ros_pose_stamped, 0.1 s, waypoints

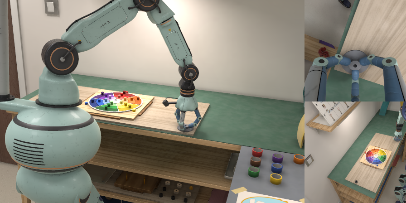R 283 -400 13, 0 0 -100, 100 -9 0, 24, tips 0 -21 133, 17 10 133, -17 10 133. Base. Camera -1238 -747 734, 89 29 -36, 32 -95 2
pose: {position: {x: 0.2834, y: -0.4004, z: 0.0133}, orientation: {x: 0.739, y: 0.674, z: 0.001, w: 0.002}}
gripper: {position: 0.0239}
thumb: {thumb_x: 0.0000, thumb_y: -0.0207, thumb_z: 0.1330}
index: {index_x: 0.0173, index_y: 0.0098, index_z: 0.1333}
middle: {middle_x: -0.0167, middle_y: 0.0096, middle_z: 0.1334}
base: {forward: 0.0000, left: 0.0000, turn_left: 0.000}

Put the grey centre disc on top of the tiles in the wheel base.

pose: {position: {x: 0.2833, y: -0.4003, z: 0.0125}, orientation: {x: 0.742, y: 0.671, z: 0.002, w: 0.001}}
gripper: {position: 0.0089}
thumb: {thumb_x: 0.0000, thumb_y: -0.0195, thumb_z: 0.1311}
index: {index_x: 0.0134, index_y: 0.0078, index_z: 0.1302}
middle: {middle_x: -0.0127, middle_y: 0.0077, middle_z: 0.1303}
base: {forward: -0.0007, left: -0.0002, turn_left: 0.000}
